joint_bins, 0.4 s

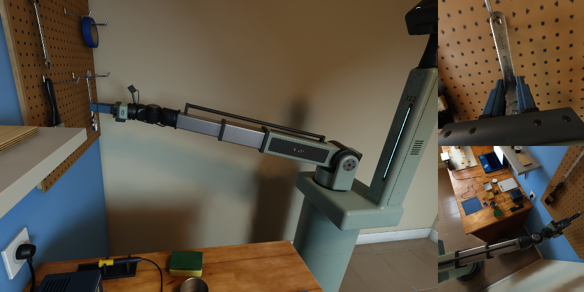R joints 11 99 162 164 78 -15 104, 1066 -145 398, 99 7 10, 7 -100 -1, 23. Camera 786 783 577, -22 -92 -33, -98 20 8

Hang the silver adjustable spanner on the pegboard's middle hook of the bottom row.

128 128 128 128 127 128 129 125
